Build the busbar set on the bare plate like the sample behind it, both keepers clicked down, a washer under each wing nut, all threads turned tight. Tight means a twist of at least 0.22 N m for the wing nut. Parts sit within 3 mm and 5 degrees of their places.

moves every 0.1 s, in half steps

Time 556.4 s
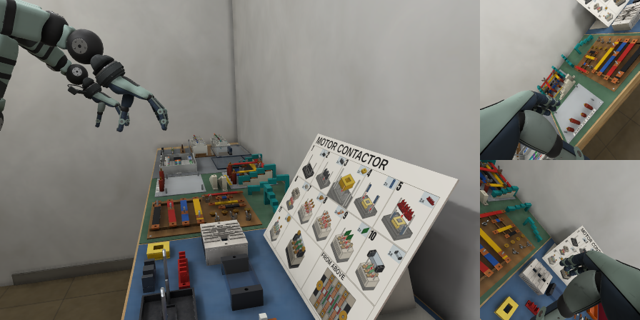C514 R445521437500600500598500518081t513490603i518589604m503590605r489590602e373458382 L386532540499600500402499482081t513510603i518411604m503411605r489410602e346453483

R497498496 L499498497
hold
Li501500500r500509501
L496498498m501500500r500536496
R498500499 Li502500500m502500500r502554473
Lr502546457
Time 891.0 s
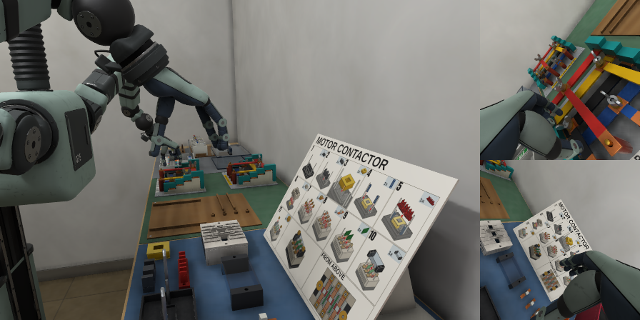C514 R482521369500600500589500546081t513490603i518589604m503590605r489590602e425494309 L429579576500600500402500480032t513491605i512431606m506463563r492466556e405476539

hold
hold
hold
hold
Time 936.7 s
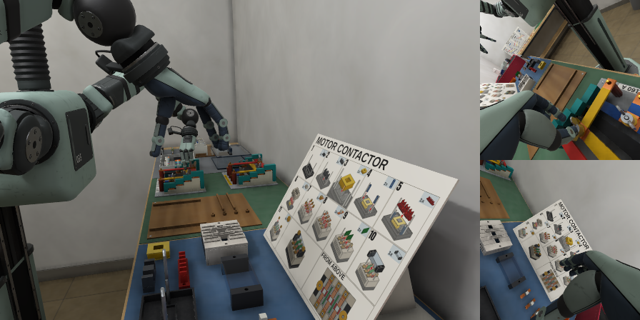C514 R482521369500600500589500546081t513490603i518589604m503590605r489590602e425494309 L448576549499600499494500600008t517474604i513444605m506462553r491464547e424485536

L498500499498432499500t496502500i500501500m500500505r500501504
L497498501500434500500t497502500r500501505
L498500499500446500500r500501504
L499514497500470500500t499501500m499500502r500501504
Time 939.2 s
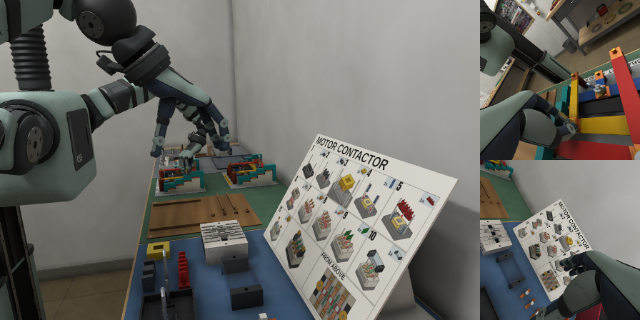C514 R482522369500600500589500546081t513490603i518589604m503590605r489590602e425494309 L449583549499600498568502573002t521470604i513448605m505463559r492466552e438494529

L496498500500482500500t493492497i502511496r500500498
Lm500500497r500500498
Lt494491497r500500498
Lt499490497m500500497r500500498
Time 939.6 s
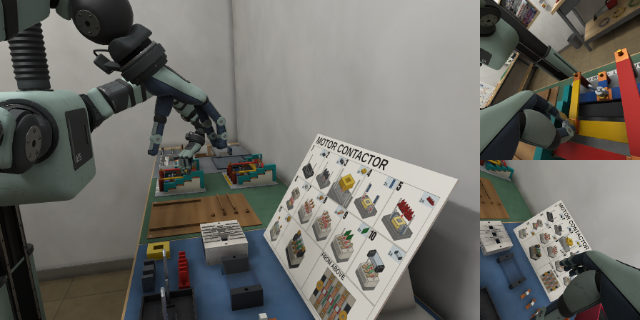C514 R481521370500600500589500546081t513490603i518589604m503590605r489590602e425494309 L448583549500600498555502584002t517470604i513448605m505463556r492466550e436493531

hold
L500498496500500500500t500490497i502511497m500500498r500499498
L499498497
hold
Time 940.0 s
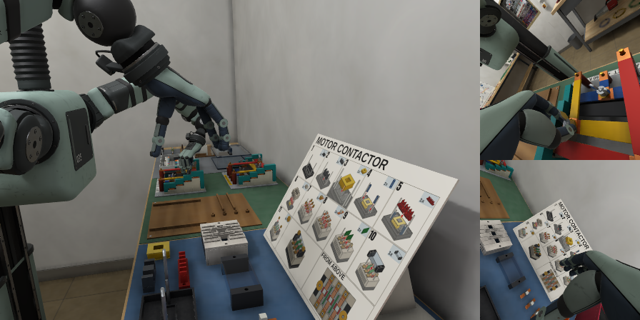C514 R482521369500600500589500546081t513490603i518589604m503590605r489590602e425494309 L449582549499600498555502584002t518470604i513448605m505463553r492465548e436493531

Lm500499499r500499499
Lt499492497i501510497
L497500501502490501500t500496499i501504499
L496500500502478501500t500501500i500499500m500501501r500501501
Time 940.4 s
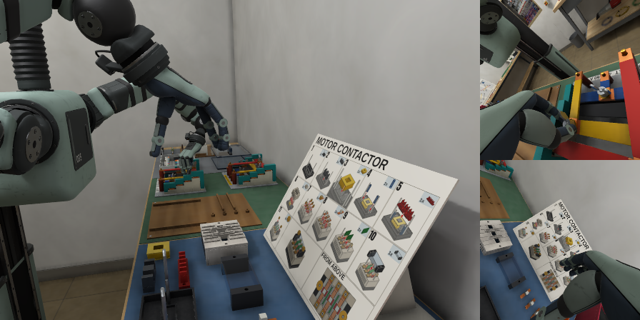C514 R482521369500600500589500546081t513490603i518589604m503590605r489590602e425494309 L449582549499600499550502586003t518470604i513448605m505462553r492464547e435493531

L496500500500472500500
L496500500500472500500t500501500i500499500
L497490501500480500500i500499500
L498474499t500501500i500498500
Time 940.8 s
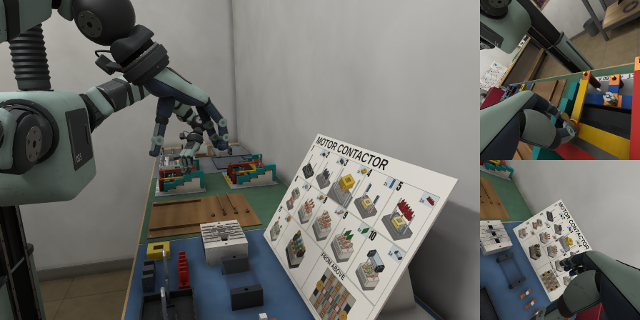C514 R482521369500600500589500546081t513490603i518589604m503590605r489590602e425494309 L448581549499600498535502594005t518472604i513446606m505464554r492465548e431491534

L498464499
L498462499
L496466498t498503500m500500504r500500503
L496474498t497503500m500500505r500501505
